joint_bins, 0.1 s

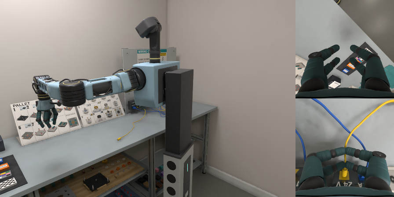R joints 61 62 -85 60 88 -62 -82, 493 -508 52, 6 -1 -100, 18 98 0, 0, tips 19 -5 110, 19 7 110, -19 6 109, -19 -6 109. L joints 70 82 -68 98 87 -92 -50, 434 453 251, 1 0 -100, -42 91 0, 24, tips 18 20 131, 19 -20 131, -19 -20 131, -19 20 131. Torso joints 831. Base. Camera -525 981 626, 52 -81 -25, -84 -54 -2

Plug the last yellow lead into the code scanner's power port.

128 125 129 123 129 127 125 0 128 128 127 128 127 126 128 126 126 128 129 127 128 128 128 128 128 128 128 56 128 128 128 128 128 128 128 128 128 128 128 128 128 128 128 128
